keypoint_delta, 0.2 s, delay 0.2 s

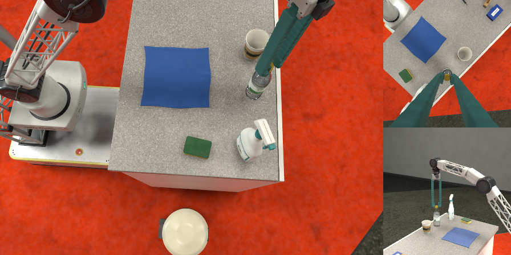R 257 733 422, 0 100 0, 83 0 55, 29. Camera 962, 1 96 28, 100 -1 0

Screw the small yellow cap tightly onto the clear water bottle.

R499504499504501523498501476
